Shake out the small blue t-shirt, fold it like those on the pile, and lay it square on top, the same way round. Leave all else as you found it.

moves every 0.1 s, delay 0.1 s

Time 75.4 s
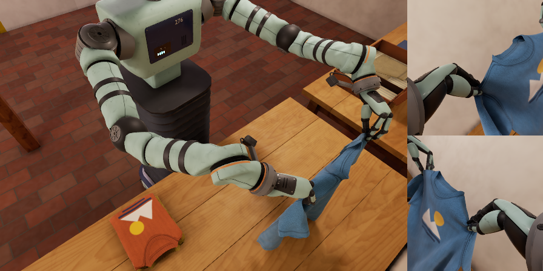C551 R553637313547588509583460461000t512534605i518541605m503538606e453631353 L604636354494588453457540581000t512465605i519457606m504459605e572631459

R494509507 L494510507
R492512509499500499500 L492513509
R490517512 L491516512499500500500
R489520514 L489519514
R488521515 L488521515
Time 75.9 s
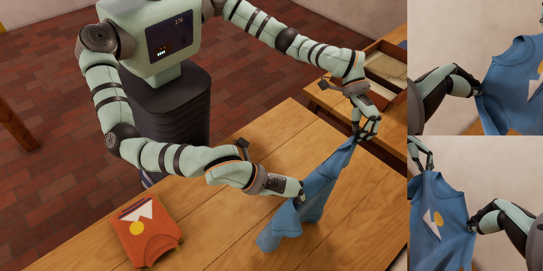C551 R550642316548587508582459461000t512534605i518541605m503538606e447638352 L601642357494588452457541580000t512465605i519457606m504459605e573638465

R487521516500500500500 L487521516
R486520517 L487521517
R485520518500501500500 L486521517
R485520518 L485520518
R486519518 L485519519
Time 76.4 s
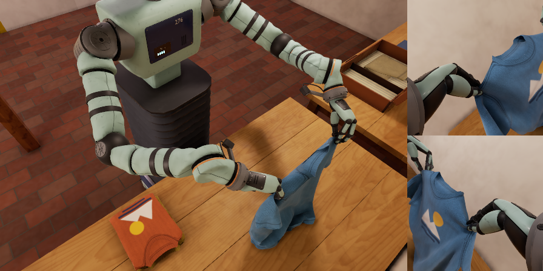C551 R543656325548587507582458460000t512534605i518541605m503538606e437650354 L594656366494587452456541580000t512465605i519457606m504459605e572649475

R485519519501500500500 L485519519
R485519519 L485519518
R485518519500500500500 L485518518
R485519519 L485518519
R485519519500501500500e486519514 L485519520
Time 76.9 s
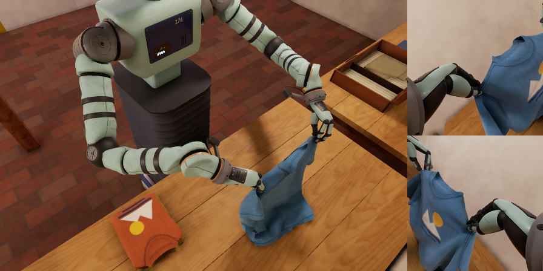C551 R535667335549587507581458459000t512534605i518541605m503538606e426660359 L586667376494587452456541580000t511465605i519458606m504459605e569659486

R485518519e487518515 L485519519
R485518519500500501500 L485519519
R486519519500500501500 L485519518
R486520519501501501500 L486519518501501501500
R486520518 L486519518
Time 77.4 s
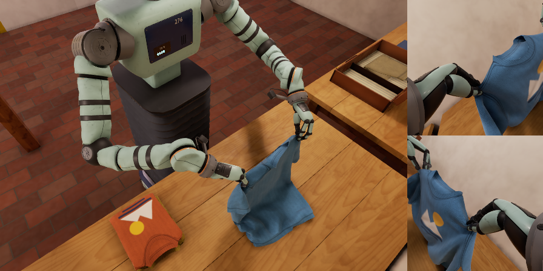C551 R527678345548587506581459458000t512534605i518541605m503538606e418669367 L578678386494587452457541580000t511465605i519458606m504459605e564667498

R485519518500501501500 L485520518
R485519518500501501500 L485520518501500501500
R485519518 L486519518
R486520518501501501500 L486519518501500500500
R486520519 L485519518501501500500
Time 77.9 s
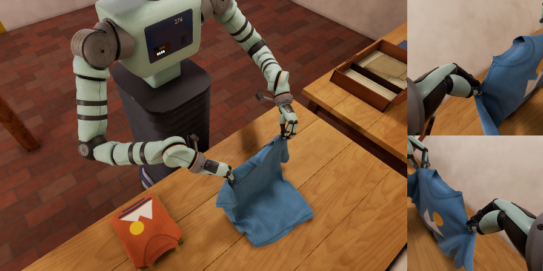C551 R519690355547588506581460456000t512534605i518541605m503538606e409677377 L570690396493588453456539581000t511465605i519458606m504459605e557673508

R486520518500501501500 L486520518
R486519518500501502500 L486520518501500501500
R485519518 L485519518502500501500
R485519518501501501500 L485519518
R486519519 L486519518501501500500
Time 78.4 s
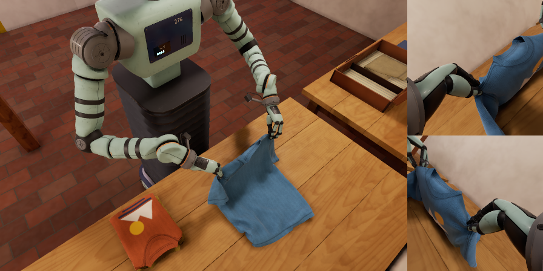C551 R511701365545589506581462454000t512534605i518541605m503538606e401682388 L562701406492589455456537582000t511465605i519458606m504459605e549677518

R485519519501501501500 L486519518501501501500
R485519518501502501500 L485519518
R486519518501502500500 L485519518500500501500
R485519518502501500500 L486518519500500502500
R485519518502501501500 L486518519501500502500
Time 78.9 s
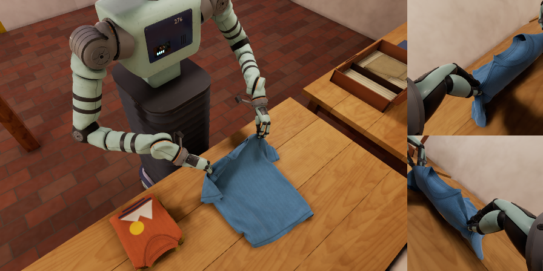C551 R503713375545589506579464451000t512534605i518541605m503538606e394685400 L554713415490589456457536583000t511465605i519458606m504458605e540679527

R485519518502502501500 L485519518501500502500
R486518518502502500500 L486518517
R486516517 L487516517500501501500
R488514514501501500500 L489514514500501502500
R491512511 L491512512
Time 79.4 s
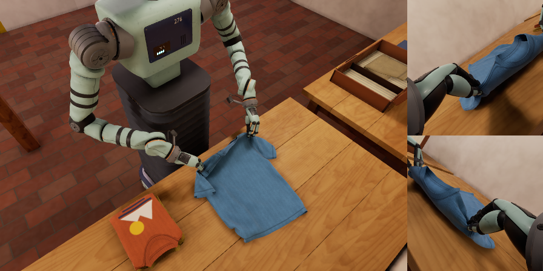C551 R495723384544589508578466448000t512534605i518541605m503538606e387685412 L546723425487589457456534583000t511465605i519458606m504458605e532679535

R493508508501501500500 L493509509501500501500
R495505506 L495505506
R497503503 L497502502
hold
L500499500
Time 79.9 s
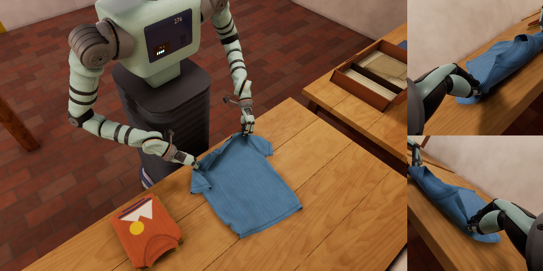C551 R492728389545589509577466446000t512534605i518541605m503538606e385684417 L543728430486589457456533584000t511465605i519458606m504459605e529678538

hold
hold
hold
hold
R500499499 L500499499
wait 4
